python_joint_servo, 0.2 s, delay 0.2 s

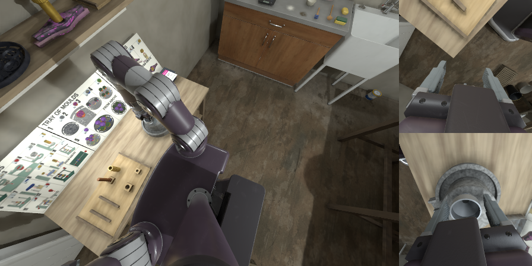R joints 15 37 34 94 -1 14 -105, 410 -280 150, 0 -1 -100, 100 2 0, 74. L joints 47 30 30 109 0 10 -109, 278 422 183, 0 0 -100, -88 -47 0, 80. Torso joints 858. Base. Camera -35 -51 908, 14 -33 -93, -92 -39 0
right.servo_j([0.253, 0.643, 0.596, 1.646, -0.017, 0.251, -1.827])
right.gripper.move(0.074)
left.servo_j([0.825, 0.527, 0.526, 1.906, 0.005, 0.183, -1.908])
left.gripper.move(0.080)
torso.move(0.858)
base.move(0.000, 0.000, 0.000)

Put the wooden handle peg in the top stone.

right.servo_j([0.238, 0.537, 0.572, 1.712, 0.022, 0.314, -1.806])
left.servo_j([0.826, 0.527, 0.527, 1.906, 0.006, 0.182, -1.909])
